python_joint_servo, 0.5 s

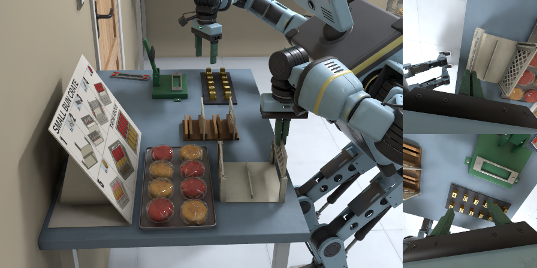R joints 155 56 -100 111 -68 99 34, 459 -279 148, 0 0 -100, 36 -93 0, 75. L joints 146 60 -89 124 -69 101 -38, 404 265 126, 0 0 -100, 97 -23 0, 3. Torso joints 307. Base. Camera 858 1221 756, -21 -83 -51, -97 24 1
right.servo_j([2.704, 0.975, -1.743, 1.932, -1.183, 1.727, 0.592])
right.gripper.move(0.075)
left.servo_j([2.553, 1.052, -1.548, 2.162, -1.196, 1.764, -0.656])
left.gripper.move(0.003)
torso.move(0.307)
base.move(0.000, 0.000, 0.000)

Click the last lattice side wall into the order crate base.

right.servo_j([2.711, 0.973, -1.738, 1.928, -1.177, 1.734, 0.592])
left.servo_j([2.499, 1.078, -1.633, 2.223, -1.298, 1.662, -0.652])
left.gripper.move(0.001)
torso.move(0.303)
